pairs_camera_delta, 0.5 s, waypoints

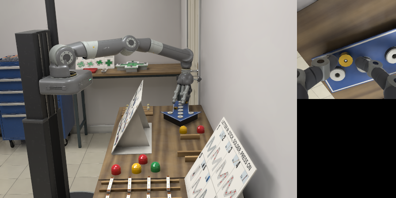R 242 2 2219, 1 97 25, -49 22 -84, 30, tips 0 -28 175, 30 116 164, 0 25 178, -30 117 163. Base. Camera 700, -3 -96 -28

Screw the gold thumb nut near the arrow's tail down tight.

position x=+0 y=+2 z=+1 rotation rx=-1.5 ry=-55.4 rz=-16.1 grip=+2 thumb thumb_x=+0 thumb_y=-1 thumb_z=+1 index index_x=+0 index_y=+9 index_z=-7 middle middle_x=+0 middle_y=+1 middle_z=+1 ring ring_x=+0 ring_y=+8 ring_z=-7 | base forward=+0 left=+0 turn_left=+0.0
